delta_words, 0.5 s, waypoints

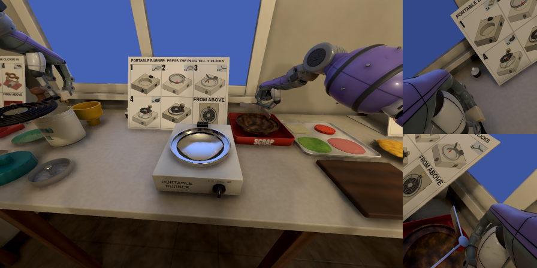R 242 202 507, -7 99 14, -45 -16 88, 0, tips 17 37 106, 19 51 108, 6 45 63, -10 42 56. L -402 105 385, -1 99 -14, -6 -14 -99, 19, tips 15 -30 124, 23 -64 125, 6 -64 124, -10 -43 56. Base. Head 3 33. Camera 297, 0 54 84, 100 0 0

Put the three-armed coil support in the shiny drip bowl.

R left 79 down 6 near 139 tipnear 2 cw 4 tipleft 1 open 1t502519487i504483486m500500500r500500500 L up 1 tipaway 0 close 15t503477492i499510497m499510497r500500500 B500500500
